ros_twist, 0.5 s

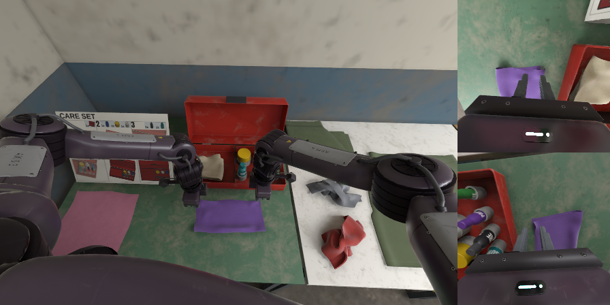R 490 16 61, 0 0 -100, -97 -26 0, 24. L 398 232 59, 0 0 -100, 97 25 0, 24. Base. Head 17 52. Camera 128 24 758, 59 18 -79, 30 -96 0

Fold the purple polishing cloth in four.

right_twist: {linear: {x: -0.037, y: -0.104, z: 0.054}, angular: {x: 0.14, y: 0.04, z: 0.00}}
right_gripper: {position: 0.031}
left_twist: {linear: {x: -0.010, y: -0.005, z: 0.016}, angular: {x: 0.00, y: 0.00, z: -0.47}}
left_gripper: {position: 0.028}
cmd_vel: {linear: {x: 0.000, y: 0.000}, angular: {z: 0.000}}
head: {pan: 0.00, tilt: 0.00}
